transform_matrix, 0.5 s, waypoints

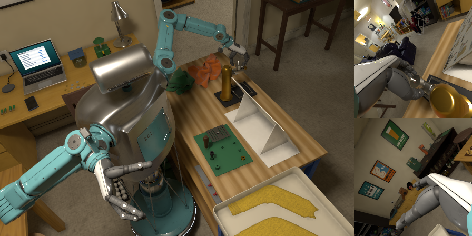R 408 -358 642, 93 37 0, 35 -89 -29, 96, tips 15 -12 123, 21 106 124, 4 106 125. L 241 673 237, -1 0 -100, -89 -45 0, 44, tips 15 -17 124, 23 -77 125, 7 -76 125. Base. Camera 695 -556 1223, -42 54 -73, 85 51 -11
right matrix: 0.105 0.352 0.930 0.408 -0.272 -0.889 0.368 -0.358 0.957 -0.291 0.002 0.642; gripper: 0.096; thumb: 0.015 -0.012 0.123; index: 0.021 0.106 0.124; middle: 0.004 0.106 0.125
left matrix: 0.455 -0.891 -0.006 0.241 -0.891 -0.455 0.001 0.673 -0.003 0.005 -1.000 0.237; gripper: 0.044; thumb: 0.015 -0.017 0.124; index: 0.023 -0.077 0.125; middle: 0.007 -0.076 0.125
base: 0.000 0.000 0.000

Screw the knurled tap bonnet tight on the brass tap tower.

right matrix: 0.106 0.353 0.930 0.408 -0.272 -0.889 0.369 -0.357 0.957 -0.291 0.002 0.641
left matrix: 0.925 -0.379 0.007 0.243 -0.379 -0.925 -0.003 0.671 0.008 0.000 -1.000 0.237; gripper: 0.045; index: 0.023 -0.076 0.125
